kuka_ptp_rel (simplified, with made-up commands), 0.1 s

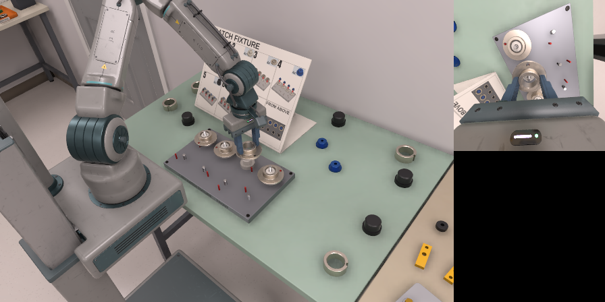R joints -30 46 -69 132 62 49 21, 387 -158 118, 0 0 -100, -97 25 0, 43. Torso joints 612. Base. Camera -169 -729 850, 47 56 -68, 68 -72 -12

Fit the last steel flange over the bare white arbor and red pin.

PTP_REL {A1 -0.13, A2 0.75, A3 1.02, A4 0.23, A5 1.60, A6 -0.47, A7 1.96}
GRIP(33.3)
